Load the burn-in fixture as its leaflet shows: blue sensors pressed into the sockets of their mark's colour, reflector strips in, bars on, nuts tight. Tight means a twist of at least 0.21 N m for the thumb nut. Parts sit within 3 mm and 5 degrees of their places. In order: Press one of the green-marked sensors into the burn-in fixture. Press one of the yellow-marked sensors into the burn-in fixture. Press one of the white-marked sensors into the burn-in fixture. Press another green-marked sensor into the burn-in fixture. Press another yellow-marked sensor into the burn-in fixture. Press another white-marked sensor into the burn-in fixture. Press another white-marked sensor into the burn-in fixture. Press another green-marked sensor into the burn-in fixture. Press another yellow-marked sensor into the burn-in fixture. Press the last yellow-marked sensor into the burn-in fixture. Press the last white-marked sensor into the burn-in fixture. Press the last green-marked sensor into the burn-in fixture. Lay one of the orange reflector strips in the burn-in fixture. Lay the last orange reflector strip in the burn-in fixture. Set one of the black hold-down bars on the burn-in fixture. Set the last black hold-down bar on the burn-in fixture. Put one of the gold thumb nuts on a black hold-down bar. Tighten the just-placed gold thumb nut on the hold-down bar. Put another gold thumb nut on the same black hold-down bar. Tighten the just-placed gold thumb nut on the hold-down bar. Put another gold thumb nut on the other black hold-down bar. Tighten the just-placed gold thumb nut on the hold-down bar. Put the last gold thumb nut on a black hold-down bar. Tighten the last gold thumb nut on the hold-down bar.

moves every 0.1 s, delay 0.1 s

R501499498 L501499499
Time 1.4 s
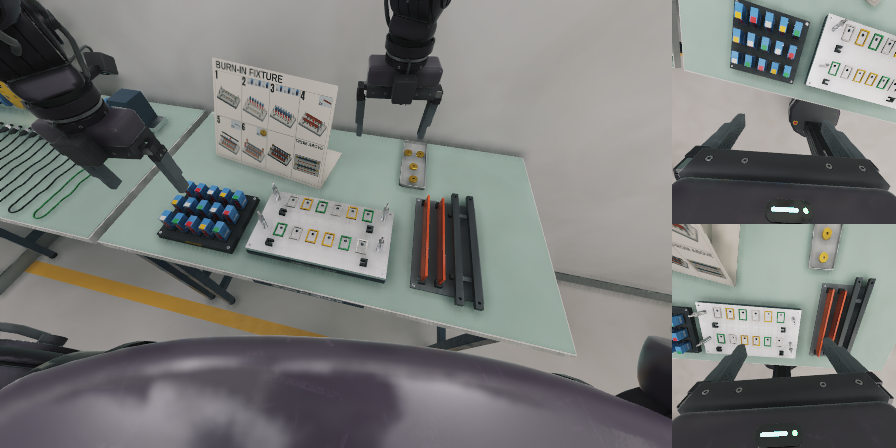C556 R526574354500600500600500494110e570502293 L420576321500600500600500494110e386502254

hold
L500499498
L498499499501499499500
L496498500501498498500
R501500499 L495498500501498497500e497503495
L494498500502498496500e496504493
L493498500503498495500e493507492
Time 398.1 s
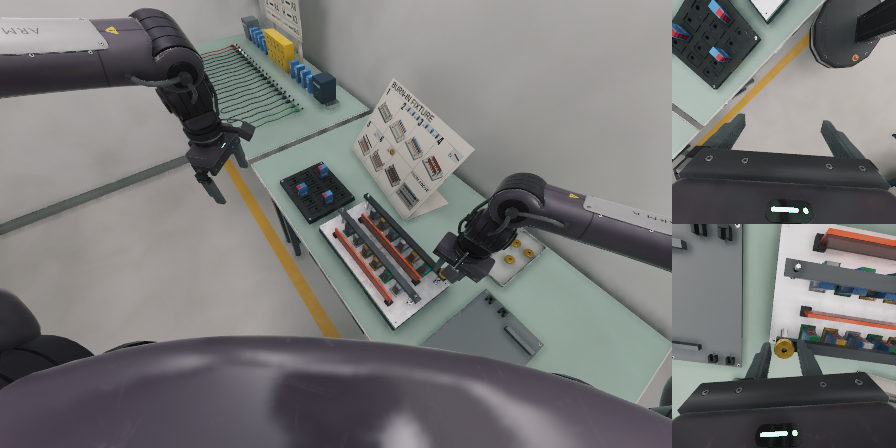C556 R571647309500600499421501561037e624554266 L437607351500600499478499402110e397517291

R499500499500459500500e499496504
R500500499500459500500e499497503
R500500499500459500500e499498503
R500499499500459500500e499498503
R500499499500459501500e499498502
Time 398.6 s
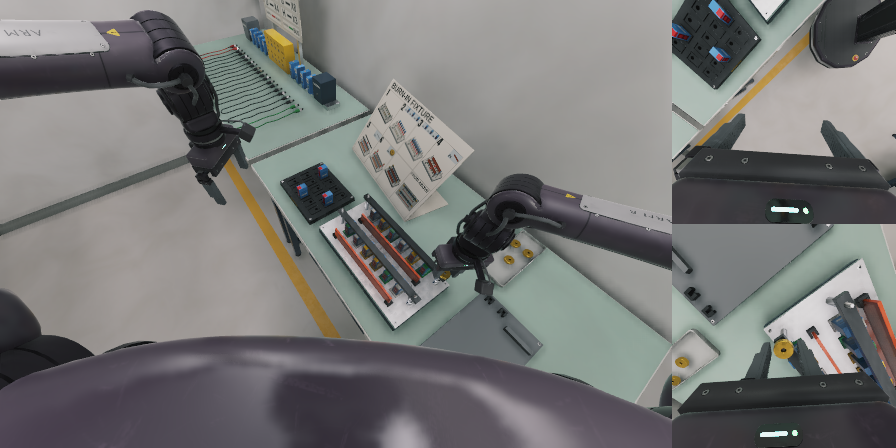C556 R570648309501600499401501486037e624553267 L437608351500600499478499402110e397517291

R500499499500459501500
R500499500500459500500
R500499499500458500500
R500500499500459500500
R500500499500459500500
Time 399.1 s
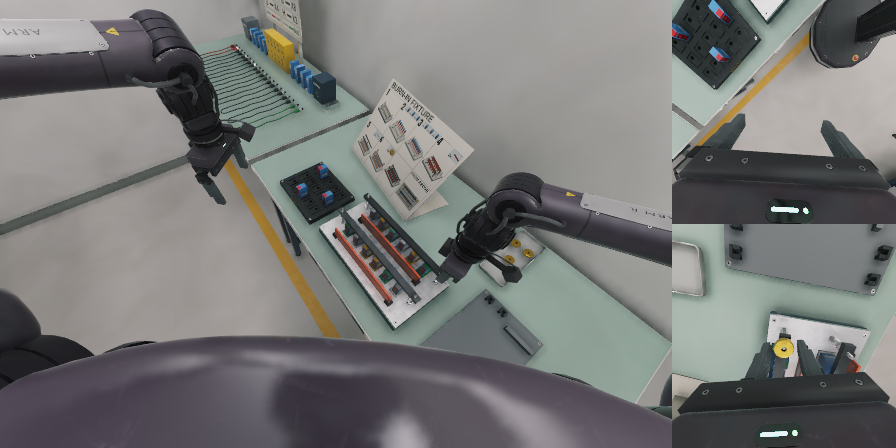C556 R570647309501600500441500419037e624552267 L437608351500600499478499402110e397517291

R500499499500460500500
R500499499501468500500e499494503
R500499499501479500500e498496503
R499499499500489500500
hold
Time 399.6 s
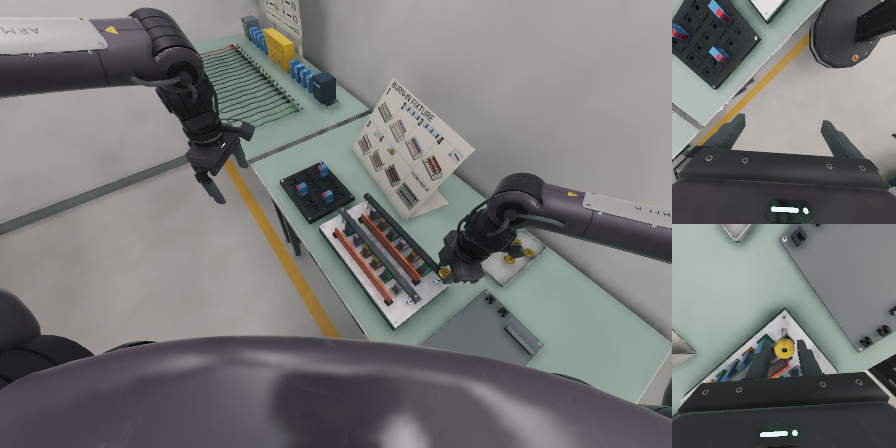C556 R570647309501600501501501400037e624550267 L437607351500600499478499402110e397517291

hold
hold
R500499498
R500499497500500500497
hold
hold
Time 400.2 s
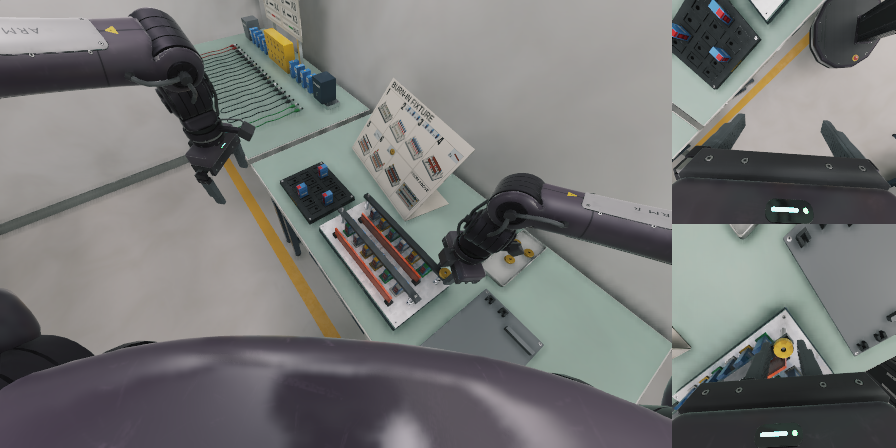C556 R570647309501600500504500400037e624550267 L437607351500600499478499402110e397517291

hold
R500500499500500500497
hold
R500499499500500500497
R500499499
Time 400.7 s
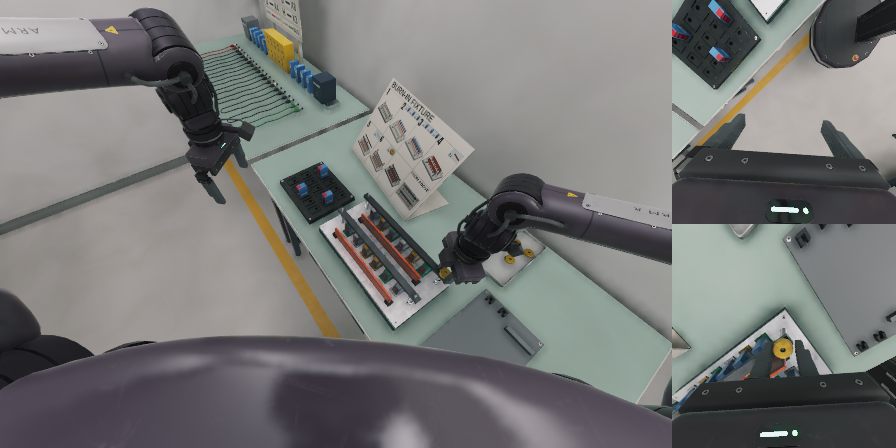C556 R570647309501600500504500400031e624550267 L437607351500600499478499402110e397517291

R500499498500500500497
hold
R500499498500502500500
R500499498500508500500
R500499498500516500500
R500499498500528500500
